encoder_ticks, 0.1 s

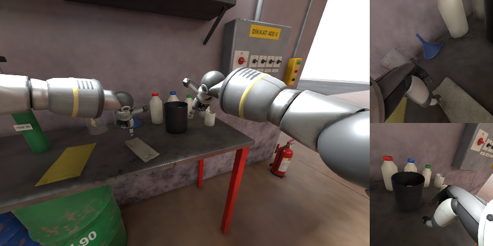R joints 133 -7 -87 50 -106 52 -110, 817 223 1070, 5 50 -86, 99 5 9, 15, tips 12 20 104, 13 59 105, 6 37 63, -9 34 56, -18 33 50. L joints -8 118 29 94 72 -67 89, 698 493 965, 4 -1 -100, -53 -85 -1, 20, tips 12 -17 104, 13 -61 105, 5 -36 62, -8 -34 56, -18 -32 50. Torso joints 128. Head 24 24. Camera 320 38 1250, 84 37 -41, 41 -91 0
3558,1963,1057,2611,843,2643,800,15,12,20,104,13,59,105,6,37,63,-9,34,56,-18,33,50,1953,3394,2378,3114,2867,1281,3064,20,12,-17,104,13,-61,105,5,-36,62,-8,-34,56,-18,-32,50,128,2321,2320

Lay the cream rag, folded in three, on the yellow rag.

3559,1963,1057,2611,843,2643,800,15,12,20,104,12,58,105,6,37,63,-9,34,56,-18,33,50,1906,3437,2381,3080,2890,1254,3139,20,12,-17,104,12,-62,105,5,-37,62,-8,-34,56,-18,-33,50,128,2320,2320
